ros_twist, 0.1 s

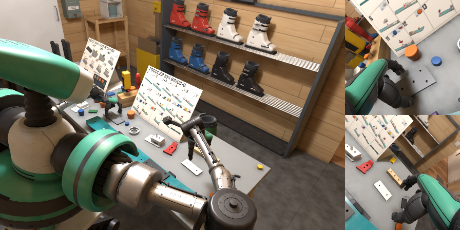R 433 -297 178, 1 1 -100, 100 1 1, 67, tips 15 6 125, 23 88 125, 7 88 126, -10 40 66, -22 39 60. L 635 299 29, 1 -1 -100, -97 26 -1, 68, tips 15 -6 125, 23 -89 126, 6 -89 125, -10 -40 66, -21 -39 60. Base. Camera -255 -528 817, 75 37 -55, 47 -88 5

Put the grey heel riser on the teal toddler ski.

right_twist: {linear: {x: 0.000, y: 0.000, z: 0.000}, angular: {x: 0.00, y: 0.00, z: 0.00}}
right_gripper: {position: 0.067}
right_thumb: {thumb_x: 0.000, thumb_y: 0.000, thumb_z: 0.000}
right_index: {index_x: 0.000, index_y: 0.000, index_z: 0.000}
right_middle: {middle_x: 0.000, middle_y: 0.000, middle_z: 0.000}
right_ring: {ring_x: 0.000, ring_y: 0.000, ring_z: 0.000}
right_little: {little_x: 0.000, little_y: 0.000, little_z: 0.000}
left_twist: {linear: {x: -0.001, y: -0.002, z: -0.031}, angular: {x: 0.00, y: 0.00, z: 0.00}}
left_gripper: {position: 0.069}
left_thumb: {thumb_x: 0.000, thumb_y: 0.000, thumb_z: 0.000}
left_index: {index_x: 0.000, index_y: 0.000, index_z: 0.000}
left_middle: {middle_x: 0.000, middle_y: 0.000, middle_z: 0.000}
left_ring: {ring_x: 0.000, ring_y: 0.000, ring_z: 0.000}
left_little: {little_x: 0.000, little_y: 0.000, little_z: 0.000}
cmd_vel: {linear: {x: 0.000, y: 0.000}, angular: {z: 0.00}}
